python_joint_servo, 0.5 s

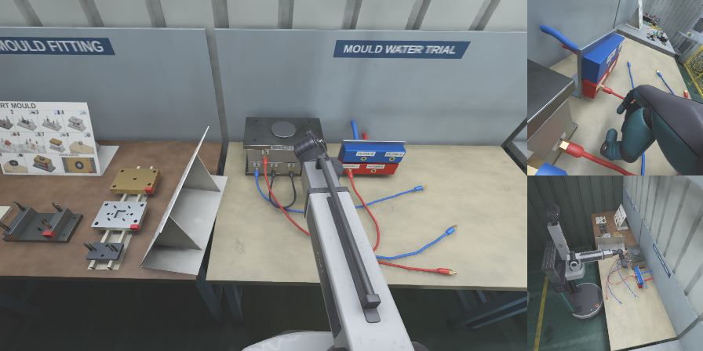R joints -5 85 87 -35 -75 110, 686 -45 101, 32 8 -94, -3 -99 -9, 14, tips 17 24 104, 17 72 105, 7 36 87, -9 32 78, -18 32 70. Torso joints 695. Base. Camera 32 173 822, 66 1 -75, 2 -100 0
arm.servo_j([-0.088, 1.484, 0.087, -0.611, -1.311, 1.926])
arm.gripper.move(0.014)
arm.move_thumb(0.017, 0.024, 0.104)
arm.move_index(0.017, 0.072, 0.105)
arm.move_middle(0.007, 0.036, 0.087)
arm.move_ring(-0.009, 0.032, 0.078)
arm.move_little(-0.018, 0.032, 0.070)
torso.move(0.695)
base.move(0.000, 0.000, 0.000)

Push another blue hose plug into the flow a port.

arm.servo_j([0.022, 1.514, 0.061, -0.577, -1.204, 1.734])
arm.move_index(0.017, 0.072, 0.106)
arm.move_little(-0.018, 0.032, 0.071)
